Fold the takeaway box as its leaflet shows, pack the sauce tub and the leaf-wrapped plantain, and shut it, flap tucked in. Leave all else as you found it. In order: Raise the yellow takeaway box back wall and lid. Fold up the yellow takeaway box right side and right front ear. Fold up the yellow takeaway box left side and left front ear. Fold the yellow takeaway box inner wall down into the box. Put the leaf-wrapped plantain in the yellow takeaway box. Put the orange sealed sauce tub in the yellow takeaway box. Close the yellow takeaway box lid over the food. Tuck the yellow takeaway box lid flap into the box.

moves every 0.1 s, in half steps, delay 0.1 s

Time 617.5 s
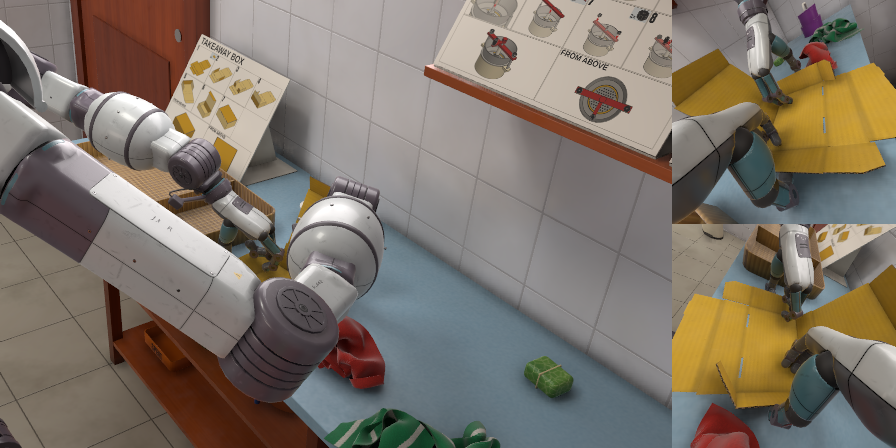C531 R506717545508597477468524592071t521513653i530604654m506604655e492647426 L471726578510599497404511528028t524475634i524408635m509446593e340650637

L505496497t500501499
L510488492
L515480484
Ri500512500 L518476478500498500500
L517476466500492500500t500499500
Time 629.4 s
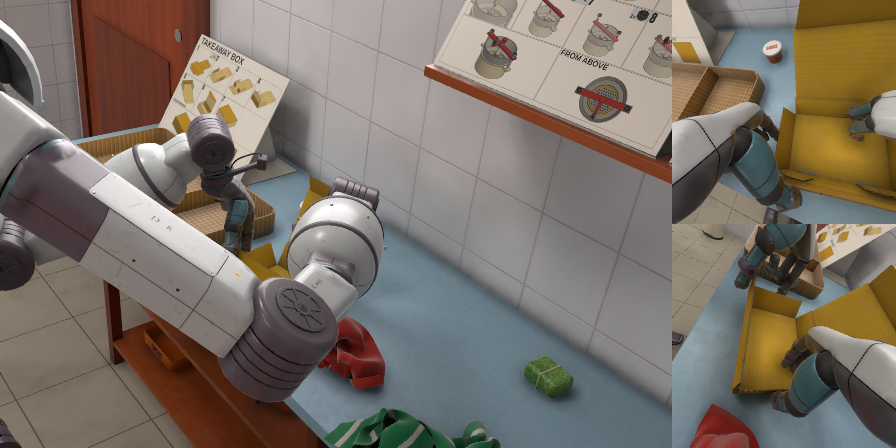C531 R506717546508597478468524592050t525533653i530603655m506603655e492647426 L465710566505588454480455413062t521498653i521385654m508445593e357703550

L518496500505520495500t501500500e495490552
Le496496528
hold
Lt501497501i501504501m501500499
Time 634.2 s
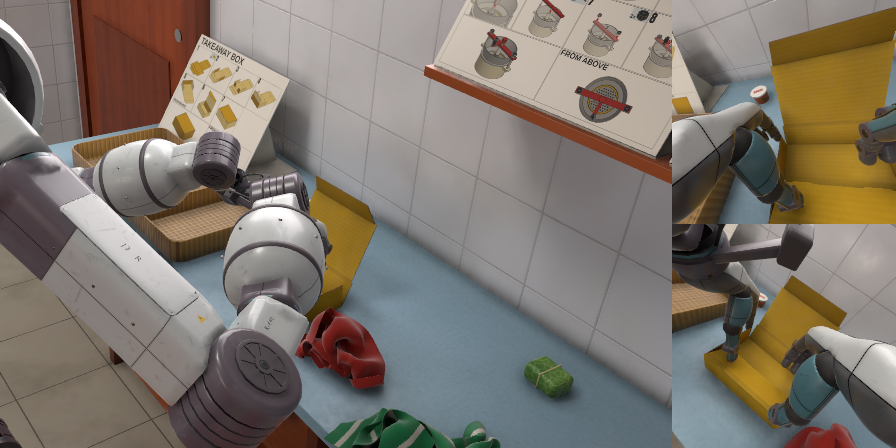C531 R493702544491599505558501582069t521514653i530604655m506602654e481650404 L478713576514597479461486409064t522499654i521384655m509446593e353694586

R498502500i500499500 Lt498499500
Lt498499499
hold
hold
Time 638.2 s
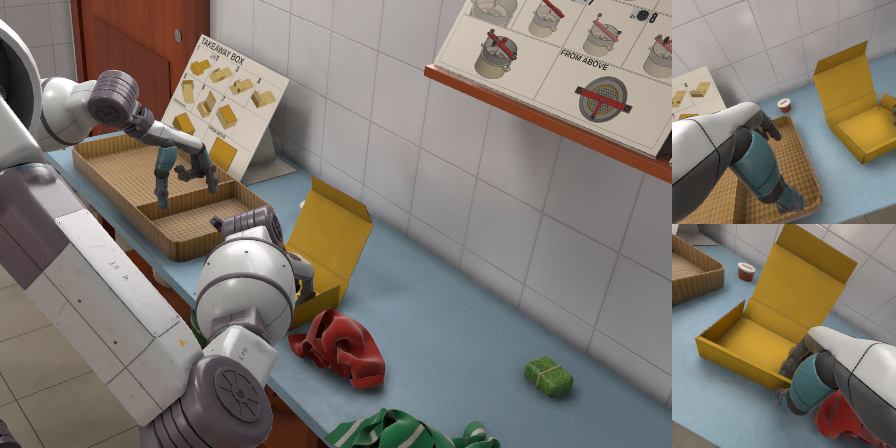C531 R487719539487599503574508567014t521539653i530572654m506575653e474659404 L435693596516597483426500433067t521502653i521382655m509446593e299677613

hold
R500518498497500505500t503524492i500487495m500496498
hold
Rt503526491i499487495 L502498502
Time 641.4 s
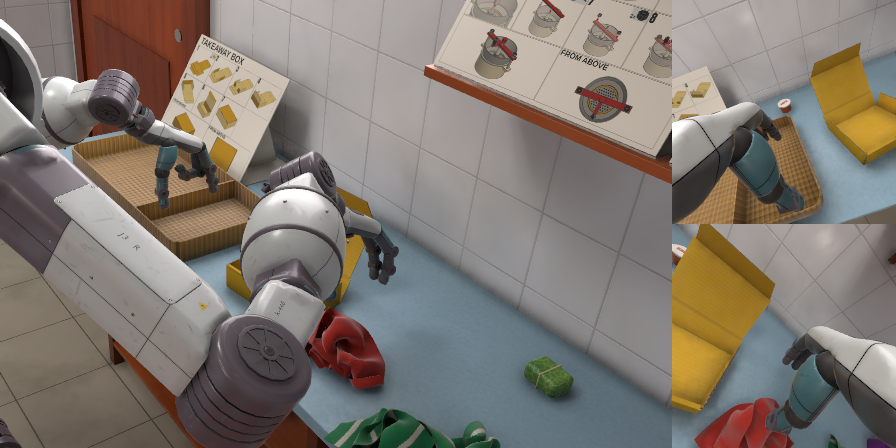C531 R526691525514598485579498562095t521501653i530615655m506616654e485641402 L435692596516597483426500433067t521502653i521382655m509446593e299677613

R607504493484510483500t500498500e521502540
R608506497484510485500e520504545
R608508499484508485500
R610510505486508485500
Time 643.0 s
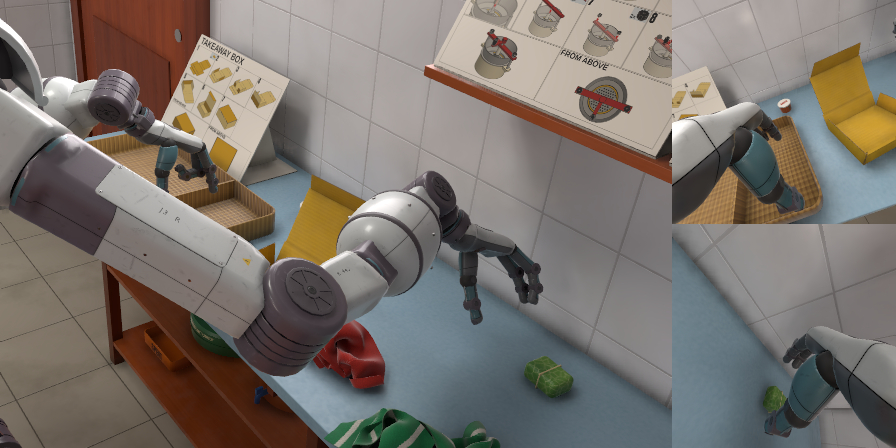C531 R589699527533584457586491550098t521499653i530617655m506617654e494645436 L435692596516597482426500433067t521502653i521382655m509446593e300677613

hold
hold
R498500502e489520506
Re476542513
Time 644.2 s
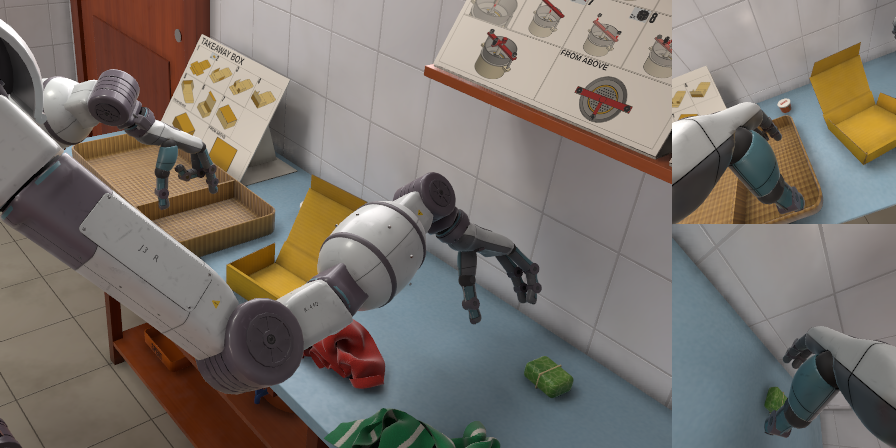C531 R589699527533584457586491550098t521499653i530617655m506617654e479669447 L435692596516597482426500433067t521502653i521382655m509446593e299677613

R498502502e457546548
Re463540545
hold
hold
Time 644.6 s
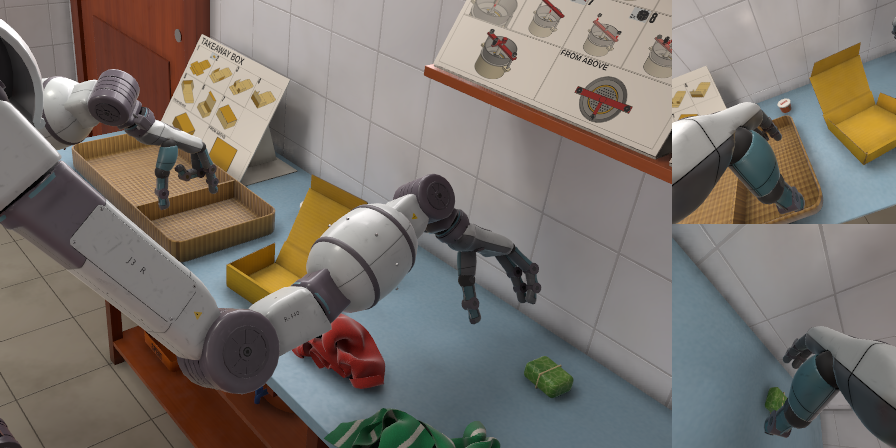C531 R589699527533584457586491549098t521499653i530617655m506617654e473675454 L435693596516597482426500433067t521502653i521382655m509446593e299677613

hold
hold
hold
R515508486
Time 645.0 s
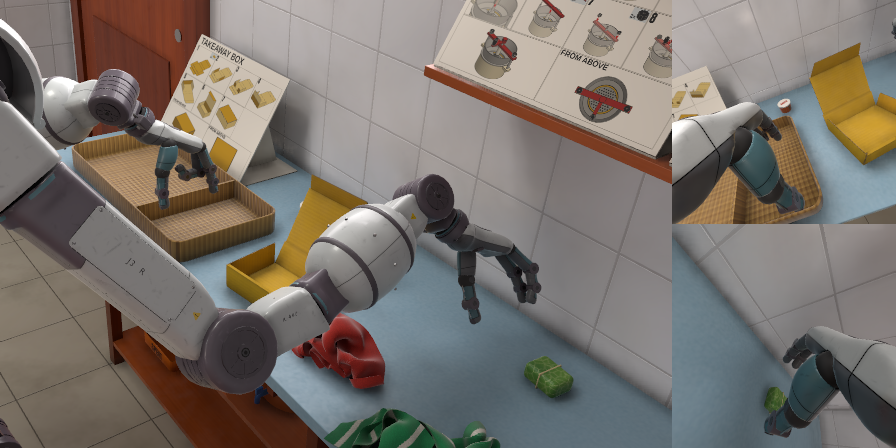C531 R589699527534584457586491549098t521499653i530617655m506617654e472676455 L435692596516597482426500433067t521502653i521382655m509446593e299677613

R532516470500498500500
R551524452
R560530446500498502500
R563532443
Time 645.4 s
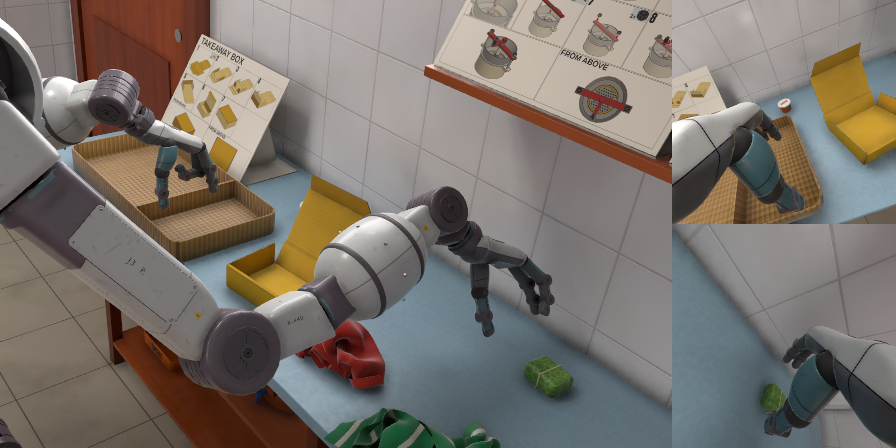C531 R596702520534583457586491550098t521499653i530617655m506617654e474675453 L435693596516597482426500433067t521502653i521382655m509446593e299677613

R560530446500498500500
R546522457
R531514473
R514506487
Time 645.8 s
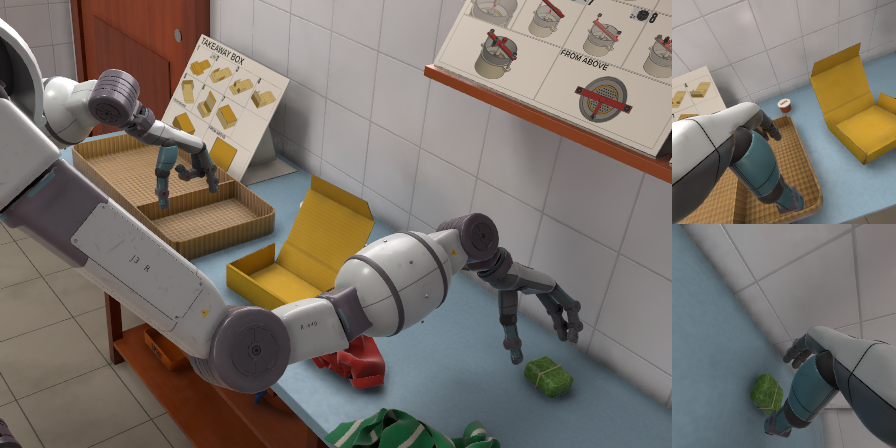C531 R608708510534584457586492551098t521499653i530617655m506617654e478671450 L435693596516597482426500433067t521502653i521382655m509446593e299677613

hold
hold
hold
hold
R503512495498498502500t500504500i500497500m500496500
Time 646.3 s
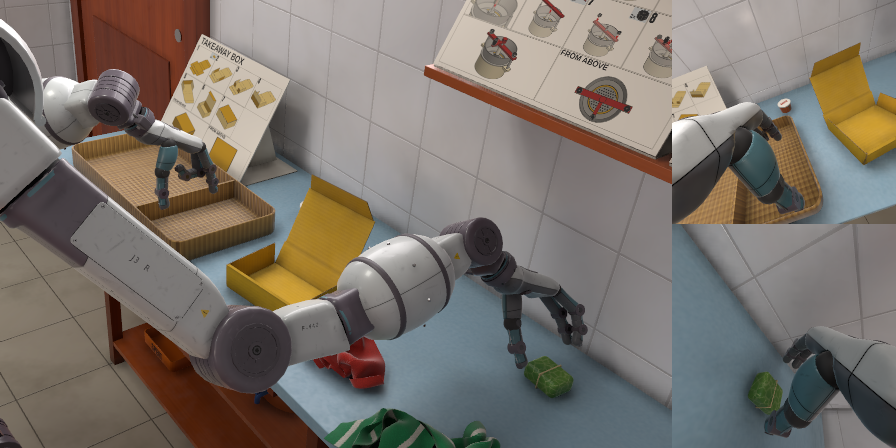C531 R608708510534584457586491551098t521499653i530617655m506617654e478671450 L435693596516597482426500433067t521502653i521382655m509446593e299677613

R504522491t500505500i500494500m500495500
R507534486497498505500t500505500i500491500m500495500
R507538486t500505500i500496500m500495500
R508536488t500505500i500496500m500495500
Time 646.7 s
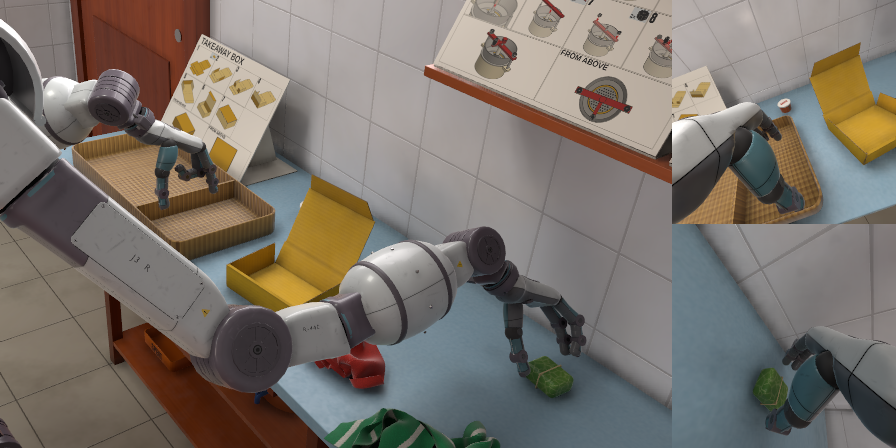C531 R609713508533584456585494552087t522504653i530610655m506612654e478670450 L435693596516597482426500433067t521502653i521382655m509446593e299677613

R506532489t500501500i501500500m501500500
R505520493t500506500i500495500m500498500
R503514495t500501500i500499500
R502506498t500504500i500498500
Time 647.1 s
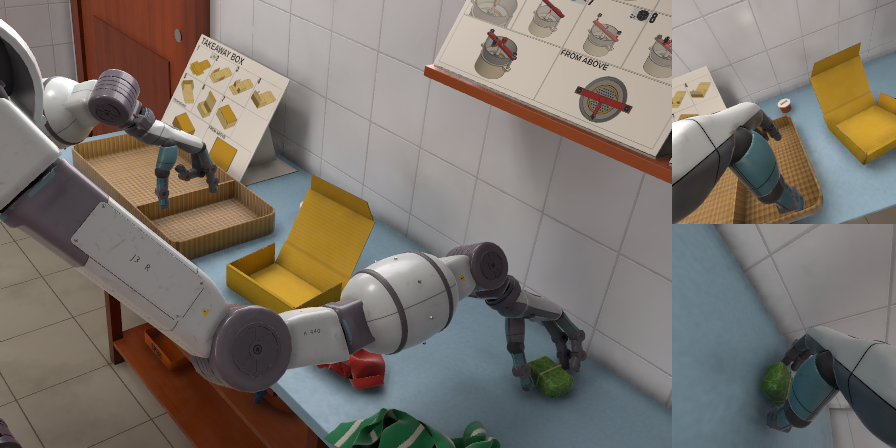C531 R610719506532584456585494552079t522509653i530606655m506609654e478671451 L435692596516597482426500433067t521502653i521382655m509446593e300677613

Rt499500500i500501500
hold
Rt500499500
hold
Rt500503500i500497500m500496500
Rt500505500i500495500m500495500
Rm500495500
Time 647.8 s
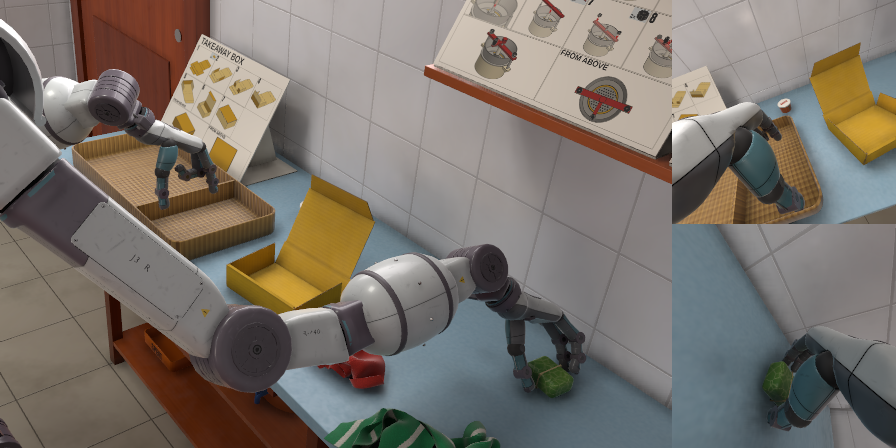C531 R611719505533584456585494552075t521511653i530605655m506606654e478671450 L435693596516597482426500433067t521502653i521382655m509446593e299677613

Rt500504500i500495500m500495500
Rt500504500i500495500m500495500
Rt500504500i500495500m500495500
Rt500504500i500495500m500495500
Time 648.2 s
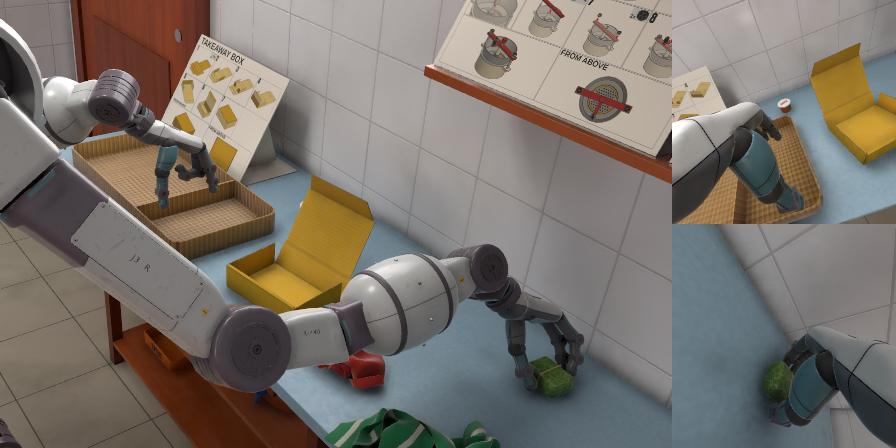C531 R611719505533584456585494552063t521516653i530599655m506599655e478671450 L435693596516597482426500433067t521502653i521382655m509446593e299677613

Rt500504500i500495500m500495500
Rt500504500i500495500m500495500
Rt500504500i500495500m500495500
Rt500499500i500494500m500501500
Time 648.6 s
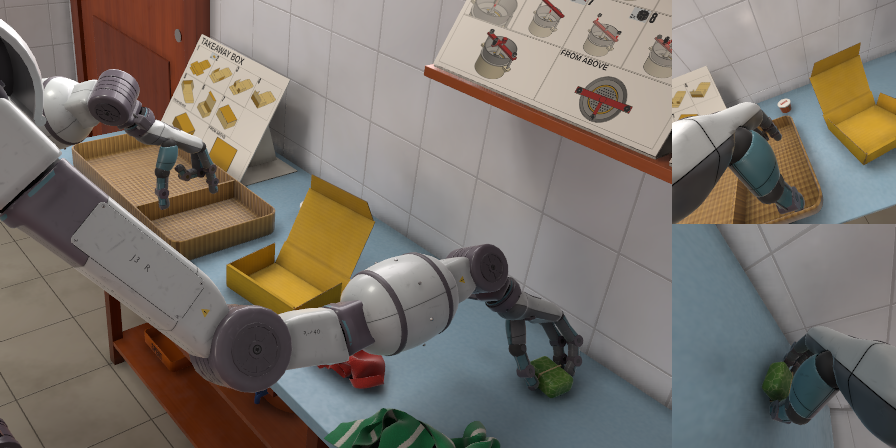C531 R611719506533584456585494552053t521520653i530593655m506593655e478671450 L435693596516597482426500433067t521502653i521382655m509446593e299677613

Rt500504499i500497499m500499499
Rt501510499i500495499m500497499
Rt501516498i500493498m500495499
R498492502
R495476505t501515498i500491499m500494499
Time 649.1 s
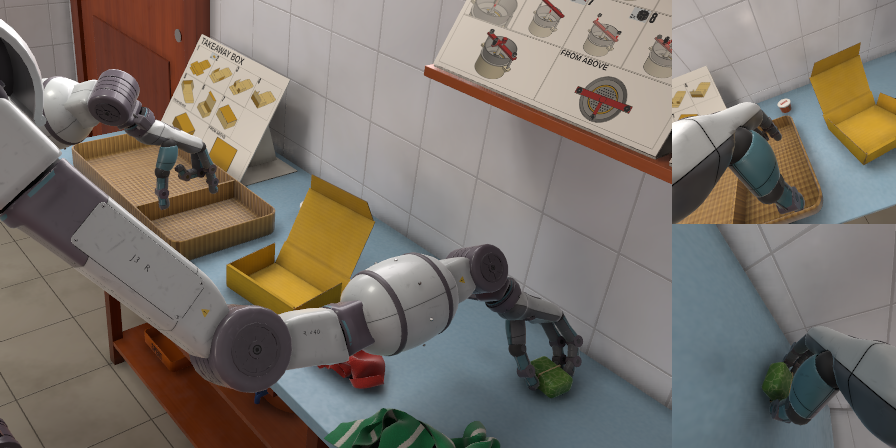C531 R611719505533584456585494552050t522521653i530591654m506593654e478671450 L435693596516597482426500433067t521502653i521382655m509446593e299677613

R485454514
R468436523
R446430534
R429434540
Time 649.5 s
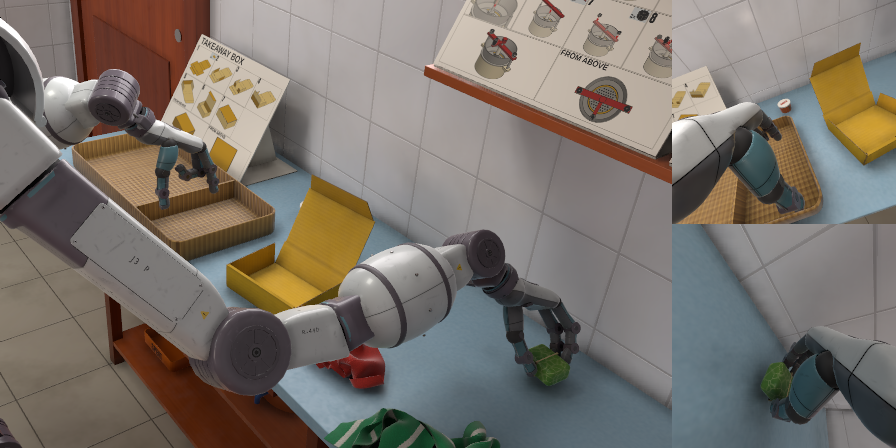C531 R606710509533584456585494552049t522522653i530591655m506592654e476672448 L435692596516597482426500433067t521502653i521382655m509446593e300677613

R415446541
R406460539498500502500
R399470532498498502500
R393478527498494502500
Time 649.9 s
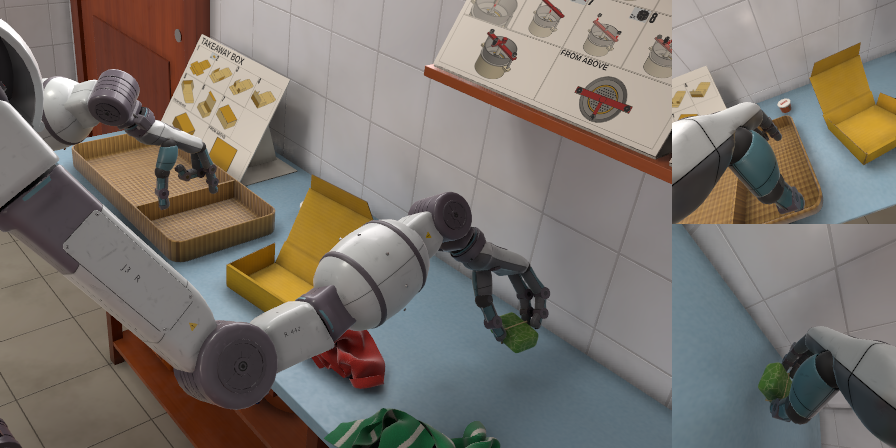C531 R591700516533584456585494553049t522522653i530591655m506591654e472676446 L435693596516597482426500433067t521502653i521382655m509446593e299677613

R390482522500492502500
R389484518500490502500e463526463
R389488516498490502500e464522465
R389490516498490500500e463522469
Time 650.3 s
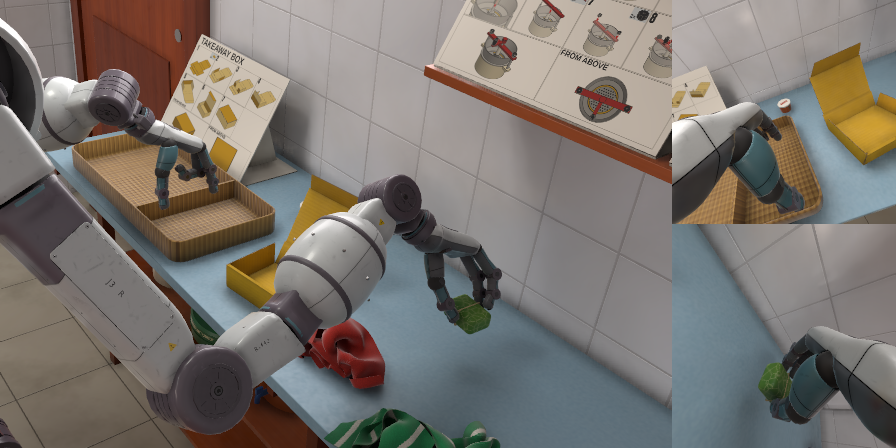C531 R570696520536584459581494558049t522522653i530591655m506591654e464682440 L435693596516597482426500433067t521502653i521382655m509446593e299677613

R389490518498490502500
R390492520498490502500
R391492524498492502500
R391494528500494502500
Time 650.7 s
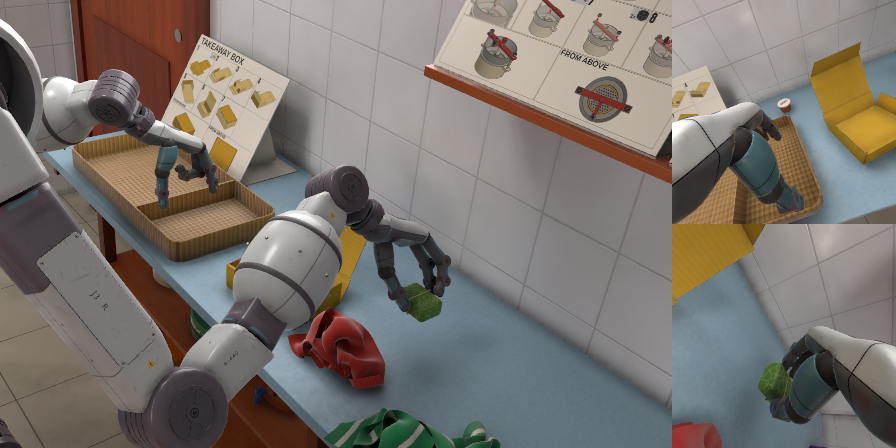C531 R548693524539584461577494564049t522522653i530591655m506591654e456687434 L435693596516597482426500433067t521502653i521382655m509446593e299677613

R393498535500496502500
R397500545
R402504556498500500500
R405506564498500500500e474522551
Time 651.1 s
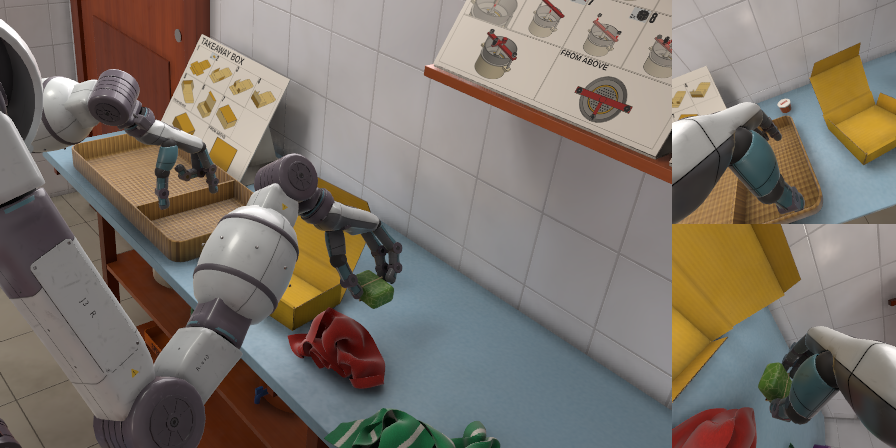C531 R524693532540584463574494567049t522522653i530591655m506591654e447693437 L435693596516597482426500433067t521502653i521382655m509446593e299677613

R409510569
R413512572
R421520570
R434530562
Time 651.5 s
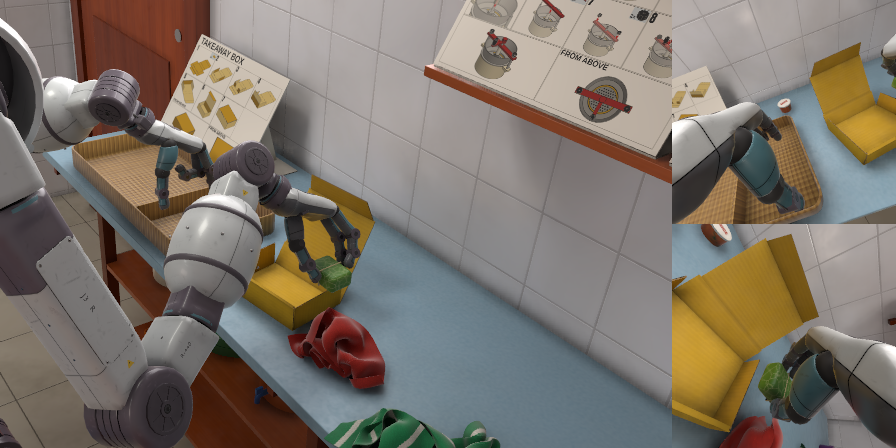C531 R508695544540584463574494567049t522522653i530591655m506591654e443697446 L435693596516597483426500433067t521502653i521382655m509446593e300677613

R451536547
R472534531
R489524515
R497512503
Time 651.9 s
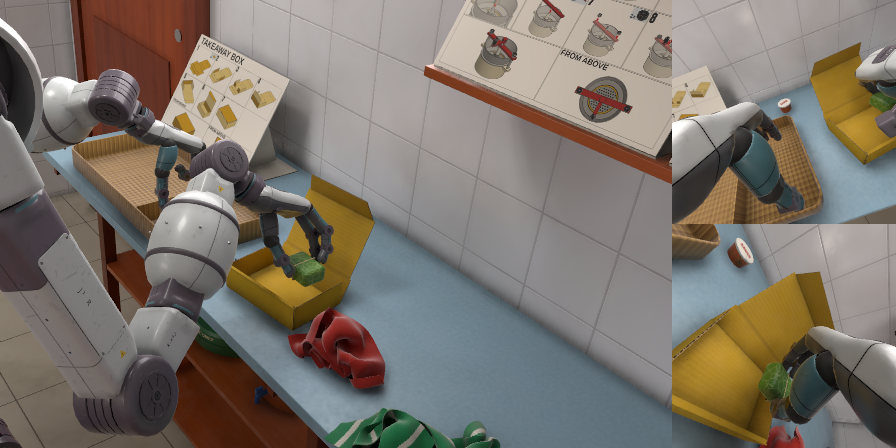C531 R497701554540584462575495566049t522522653i530591655m506591654e436700454 L435693596516597482426500433067t521502653i521382655m509446593e300677613

hold
hold
hold
hold
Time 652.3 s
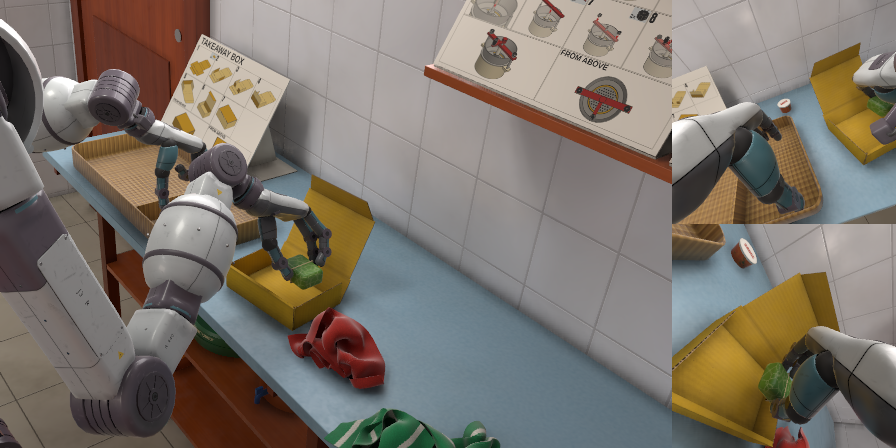C531 R497703554540584462574495567049t522522653i530591655m506591654e436700454 L435693596516597482426500433067t521502653i521382655m509446593e299677613

R502512500e504498491
R502528498
R501544496
R501550496
R502546498
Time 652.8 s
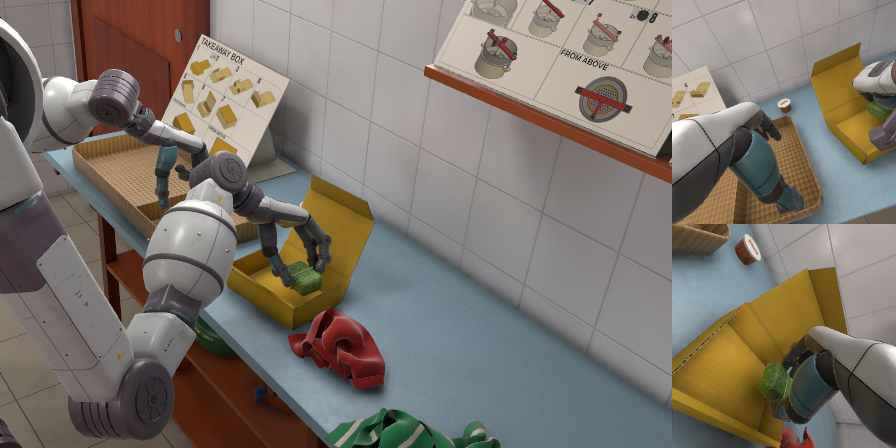C531 R497708554539584462575495566049t522522653i530591655m506591654e435700452 L435693596516597482426500433067t521502653i521382655m509446593e299677613

R500536498t499514498i499490498m501496499
R500528500
R500526500
R500520500
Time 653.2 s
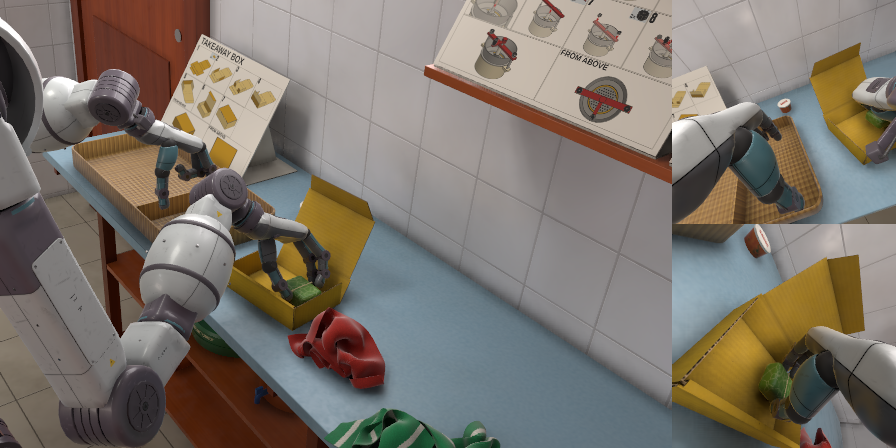C531 R497716553539584462575495566049t521522653i530591655m506591654e432701449 L435692596516597482426500433067t521502653i521382655m509446593e299677613

R500512500
R500512498
Rt503514498i500491498
hold
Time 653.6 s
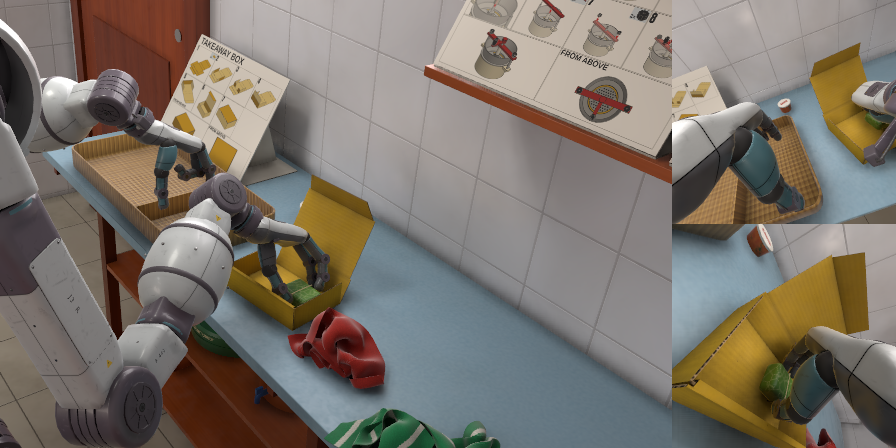C531 R497717554540584462575494566049t519522653i529590654m506592654e432701449 L435692596516597482426500433067t521502653i521382655m509446593e299677613

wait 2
Lt500501500i501499500
Lt500503500i503496500m499499513
Lt500507500i506492500m498485539
Rt505514498m500495499 Lt500510499i507490499m497450556
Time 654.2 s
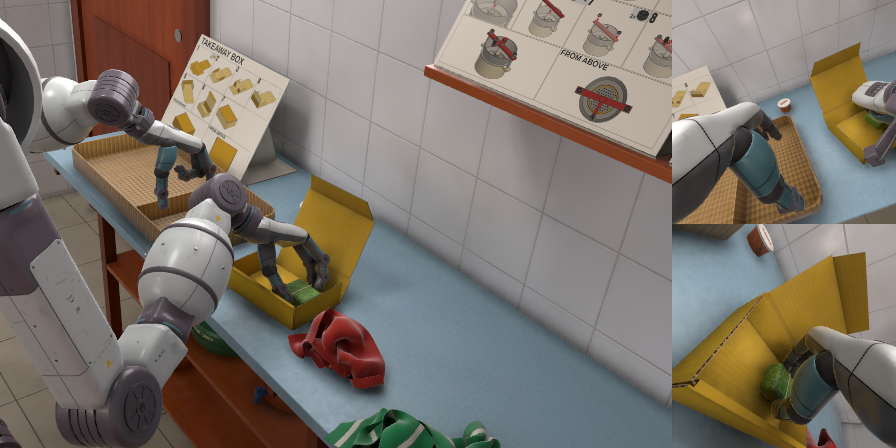C531 R497717554540584462575494566049t519522653i529591654m506592654e432701449 L435693596516597482426500433071t521504653i523379655m508446601e299677613

Lt500508499i506493499m498434546
Lt500505499m499447521
Lm500472502
Lm500485499
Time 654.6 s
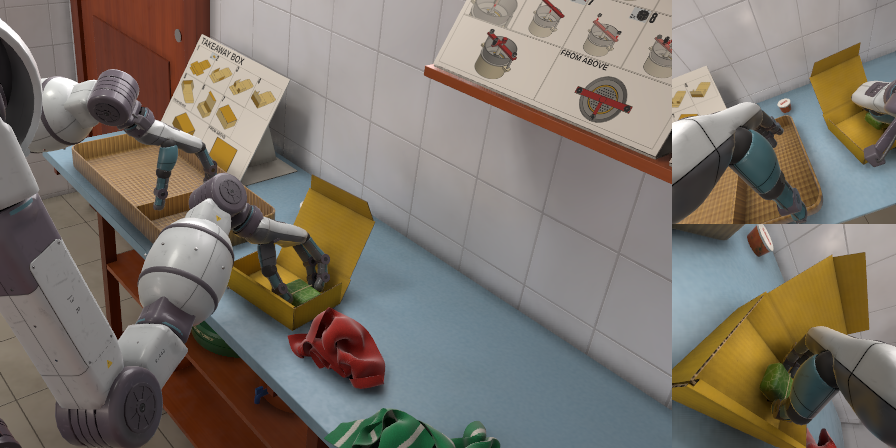C531 R497717554540584462575494566049t520522653i529591654m506592654e432701449 L435693596516597482426500433115t521513652i530371654m506385655e299677613

hold
R502510500t503507500i500496500m500497500 L509500504500502500500t500497501i500505501m500506500
R502508500t499500500i500499500m500499500 L521502512500504502500t500493502i500507501m500507500
R502508502t500499500i500501500m500501500 L538504523502504502500t500491501i500506500m500505500
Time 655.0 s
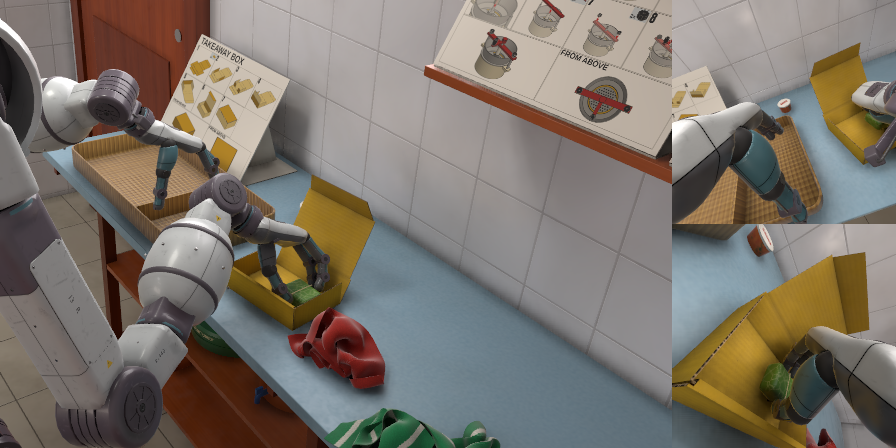C531 R497717554540584462574494567049t520522653i529591654m506592654e432701449 L435692596516597482426500433119t521513652i530372654m506372654e300677613

R504504501 L552506532505506503500i500505500m500503500
Rt501500500i500501500m500501500 L566508539507508503500t500496500i500504500m500504500e559494518
R502496500t501500500i500501500m500502500 L575508543507508505500m500502500e570492520
R500494502t500496500i500505500m500506500 L573508544507508503500t500492501i500506501m500503500
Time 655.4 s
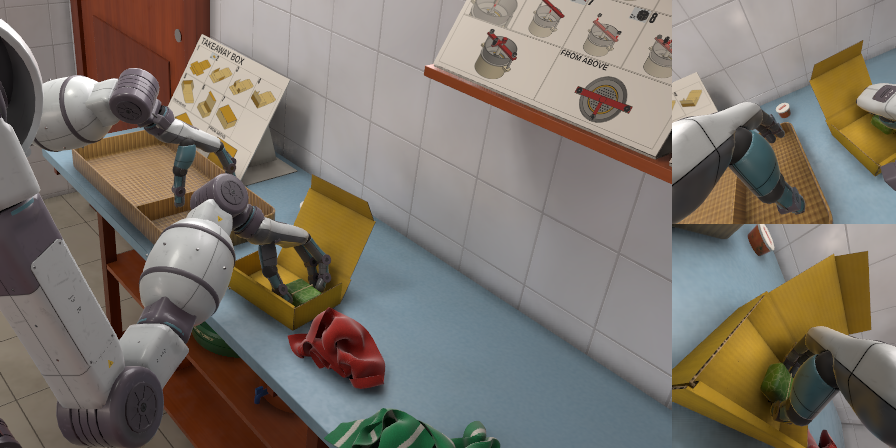C531 R498718554540584462575495567054t519519653i529593654m506593654e432701449 L447694603513598485422501437103t521504653i530381655m506381654e313676617

R500490502t501492500i501511500m500509500 L563506537505508503500t500499500i500501500m500501500
R500488502t502488500i501513500m500511500 L554506533505506503500t500495500i500503500m500503500
R502484502t502489500i501512500m500511500 L552506532505506503500t500503499i500498499m500499500
R503478503t501490500i500511500m500511500 L551508530506506501500m500499500
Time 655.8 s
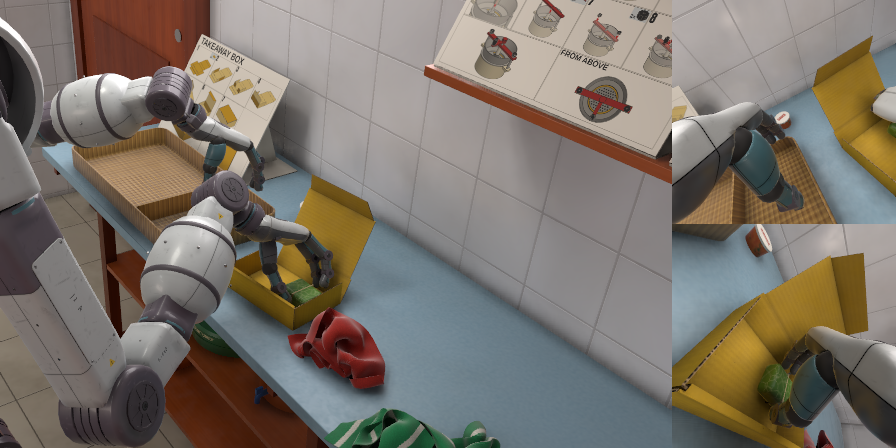C531 R498716554540584462575495566070t520512653i529602654m506602654e433701450 L458695610509599487420500441097t521500654i530384655m506382654e322675618

R503476503t500495500i500507500 L552508532506506501500
R503468503e517494511 L563508537507506503500t500501500i500499500
R503456503 L580508548507508505500
R507446503 L594510555509510504500e585474512
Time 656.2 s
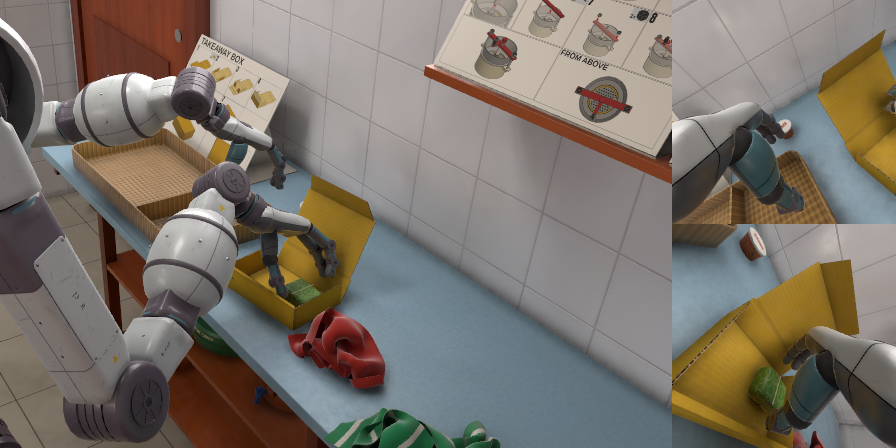C531 R499711555540584462574495567089t521503653i530613654m506613654e435700452 L469697617507599491417501444100t521502653i530382654m506382654e333674620

R511444495500498502500 L597510559509512504500
R523448473504494507500 L594510555509512504500
R540454438507488513500 L587506553509510502500
R555462414511484520500 L575506543507508503500
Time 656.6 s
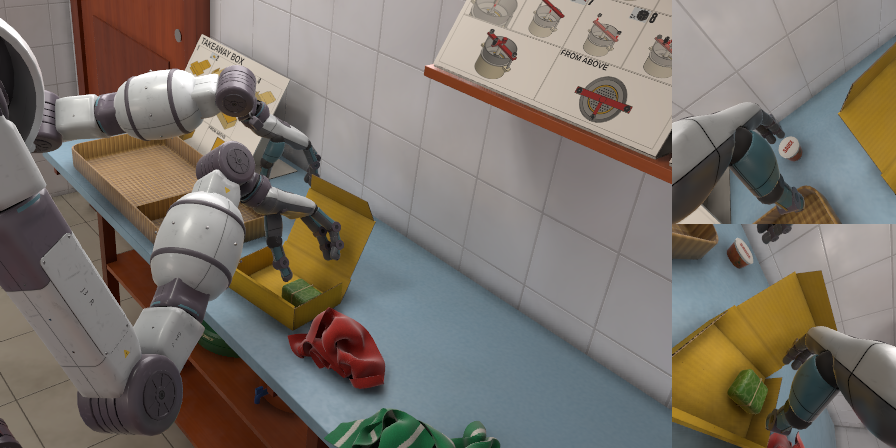C531 R501700554539585464573495568090t521503653i530613654m506613654e439699453 L488699629502600496413500451100t521502653i530382654m506382654e351668621

R564472406513480524500e532474401 L561506534507506503500
R574480425516478525500e536468412 L542508522506504501500
R585490451518476527500 L519514510
R596498479516476527500 L503520503
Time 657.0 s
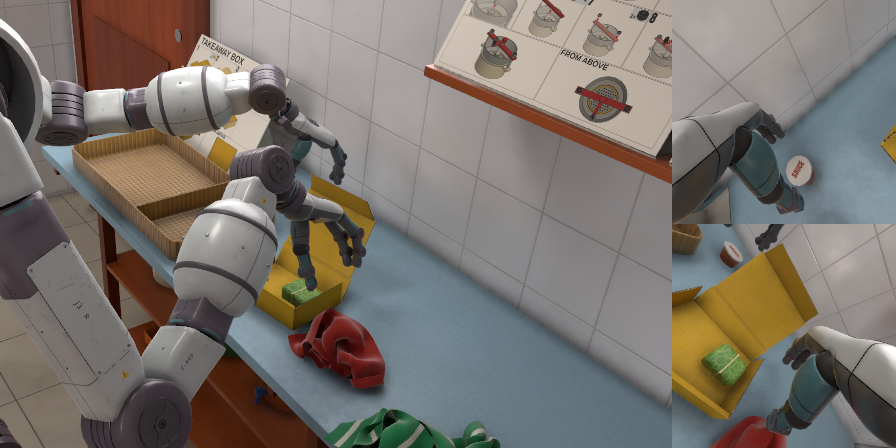C531 R513694538531592476564499577090t521503653i530613654m506613654e445694435 L501700636499600500410499456100t521502653i530382654m506381654e364662620

R608500497516478527500 L497522503500500498500
R599500505515482523500 L498518502
R577500508512486516500 L500514500
R546502506508492508500 L502506498
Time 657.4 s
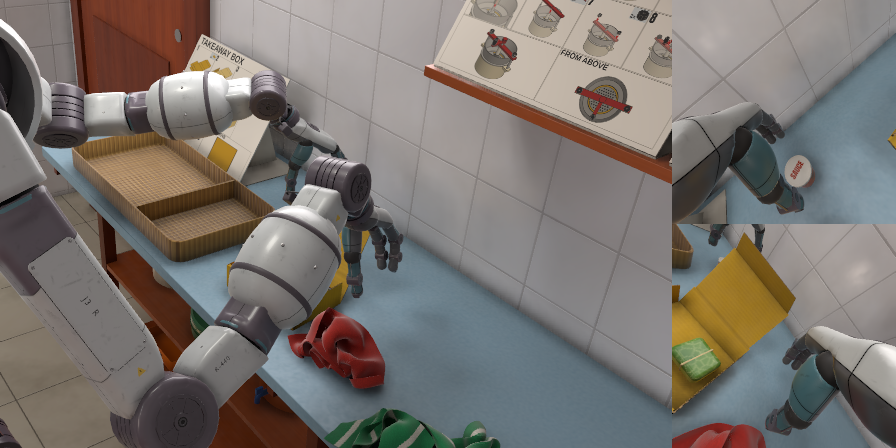C531 R532693536516598490551501586090t521503653i530613654m506613654e456687433 L501704637500600500410500456100t521502653i530382654m506381654e363664620

R521500504505496503500 L500500498
L498500500
R498500500
hold
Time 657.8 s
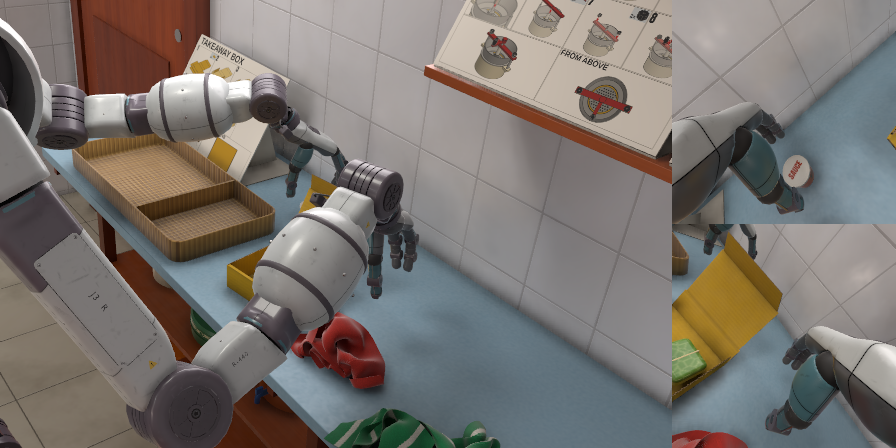C531 R537694537512599494547500588090t521503653i530613654m506613654e459685434 L501705636500600500410500456100t521502653i530382654m506381654e364664619

hold
hold
L500500498
L498500498
hold
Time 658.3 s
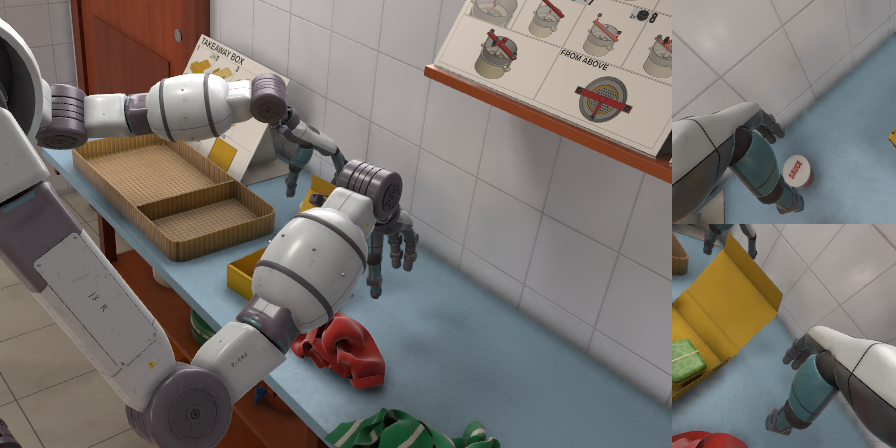C531 R538694537513599494547500588090t521503653i530613654m506613654e459685434 L501705636500600500410500456100t521502653i530382654m506381654e364664619

hold
hold
L500502498500508500500t500498500i500503500m500502500
L498502498500518500500t500494500i500506500m500505500
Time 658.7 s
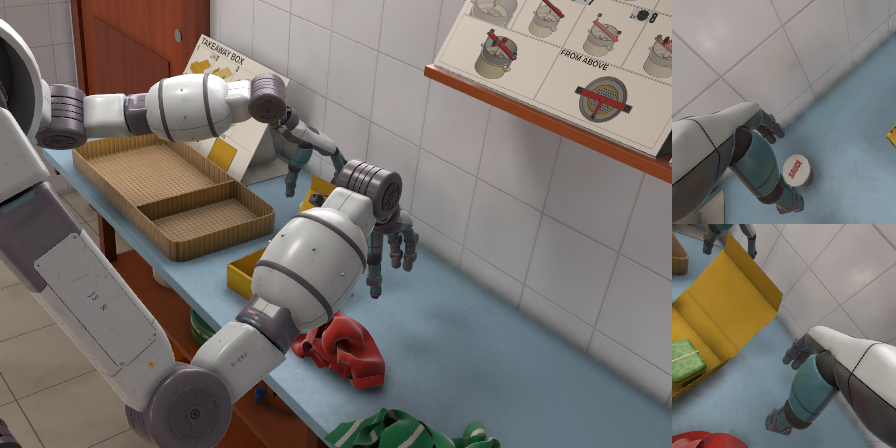C531 R537694537513599494547500588090t521503653i530613654m506613654e459685434 L501705636500600500410500456100t521502653i530382654m506382654e363664619

L496502501500526500500t500491500i500506500m500509500
L498504500500530500500t500495500i500506500m500505500
L498518498500528500500t500495500i500506500m500505500
L498532498500520500500i500503500m500501500
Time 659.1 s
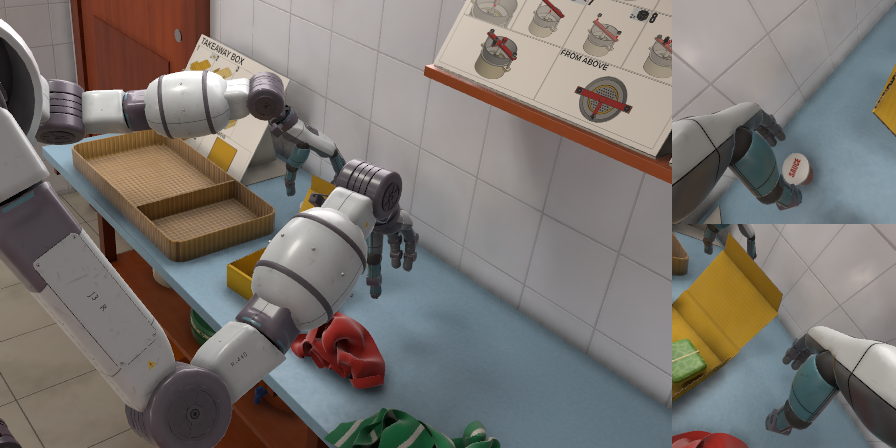C531 R537694537513599494547500588090t521503653i530613654m506613654e459685434 L501706636500600501404500474085t522495653i530389654m506389654e362663621

L498546500498512500500t500490500i500506500m500504500
L500552500t500498500i500501500m500502500
L500548500m500502500e498510492
L500540500e499508494
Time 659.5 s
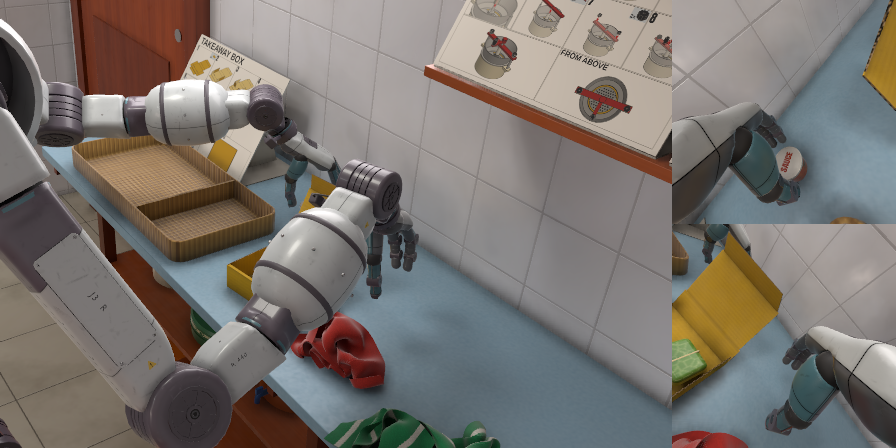C531 R537694537513599494547500588090t521503653i530613654m506613654e459685434 L500716636500600500402499481076t521489653i530394654m506392654e361664620

L502524502t500502500e499506496
L500518500e499506496
hold
L500502500
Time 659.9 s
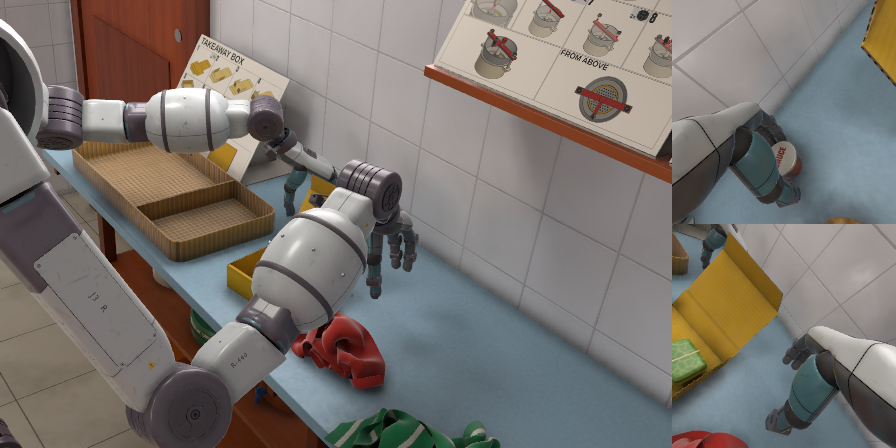C531 R537694537513599494547500588090t521503653i530613654m506613654e459685434 L500720636500600500402500481078t521491653i530393654m506392654e361665620

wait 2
Lt500498500i500502500m500502500
Lt500495500i500506500m500505500
Lm500505500
Lt500495500i500506500m500505500
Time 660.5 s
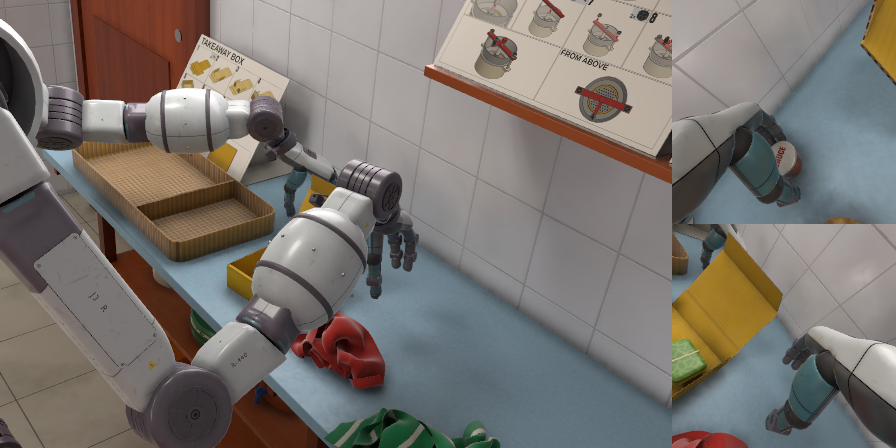C531 R537694537513599494547500588090t521503653i530613654m506613654e459685434 L500720636500600500402500481074t521489653i530395654m506394654e361665620

Lt500496500i500505500m500505500
Lt500496500i500505500m500505500
Lt500496500i500505500m500505500
Lt500496500i500505500m500505500
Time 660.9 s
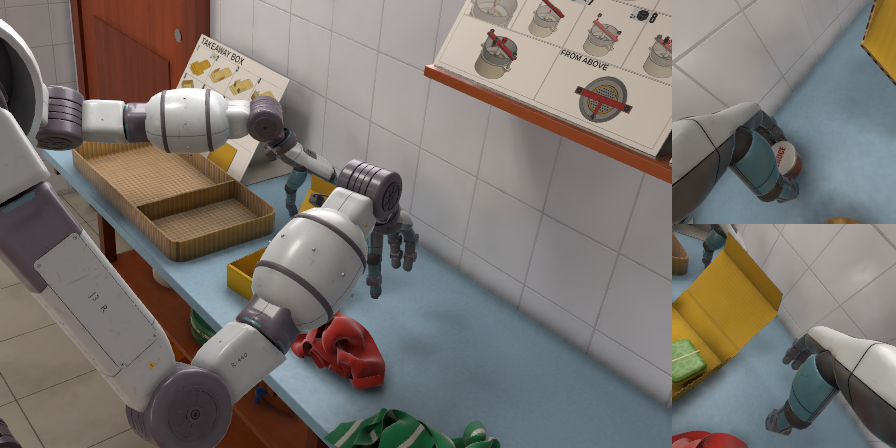C531 R537694537513599494547500588090t521503653i530613654m506613654e459685434 L500720636500600500402500481062t522484653i530402654m506401655e361665620

Lt500496500i500505500m500505500
Lt500496500i500504500m500505500
Lt500496500i500504500m500505500
Lt500501500i500499500m500505500
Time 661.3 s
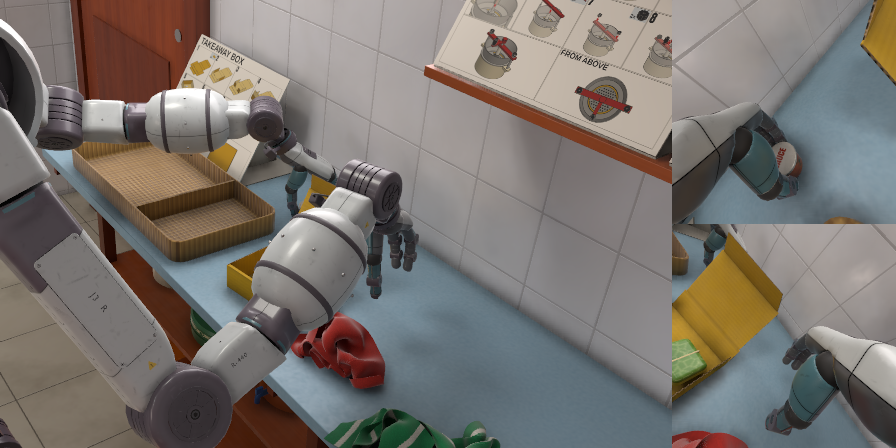C531 R537694537513599494547500588090t521503653i530613654m506613654e459685434 L500720636500600500402500481052t522480653i530408654m506407654e361665620

Lm500505500
Lt500497500i500502500m500501500
Lt500490499i500506499m500501499
Lt501484498i500509499m500502499
